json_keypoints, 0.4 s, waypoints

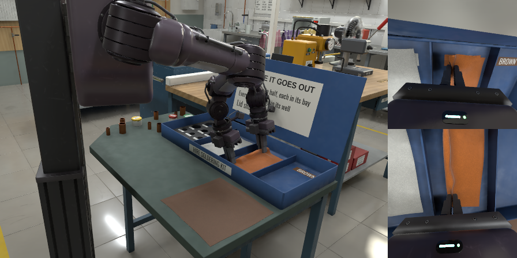R 448 88 29, 29 -10 -95, 35 -92 20, 3. L 606 147 30, 15 -17 -97, 35 -91 21, 7. Base. Camera 8 -845 562, 28 89 -37, 96 -29 3
{"right": {"points": [412.7, 99.6, 143.5, 443.7, 98.2, 27.0, 451.7, 76.8, 31.7]}, "left": {"points": [587.6, 167.1, 146.4, 610.5, 134.7, 32.4, 601.1, 159.5, 26.7]}, "base": [0.0, 0.0, 0.000]}

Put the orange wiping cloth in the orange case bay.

{"right": {"points": [412.7, 100.1, 141.6, 444.4, 97.2, 25.4, 451.3, 78.9, 29.5]}, "left": {"points": [587.7, 168.3, 144.2, 610.6, 136.2, 30.1, 601.5, 160.4, 24.6]}}
